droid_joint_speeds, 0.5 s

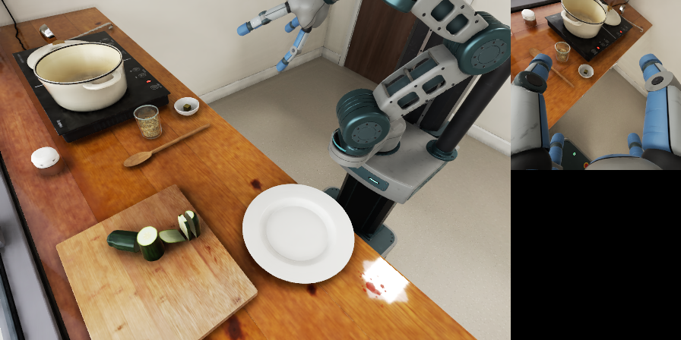R joints -3 43 -49 119 41 57 93, 319 -254 341, 28 -70 -65, -96 -15 -25, 160, tips 0 -93 158, 93 0 158, 0 93 158, -93 0 158. Torso joints 582. Camera 820 282 646, -44 -49 -75, -77 64 4

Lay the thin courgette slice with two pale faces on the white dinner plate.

[-0.20, 0.00, 0.11, 0.04, 0.03, -0.08, 0.12, 0.13, 0.000, 0.030, -0.001, -0.029, 0.000, -0.001, 0.000, -0.029, -0.001, 0.029, 0.000, -0.001, 0.000]
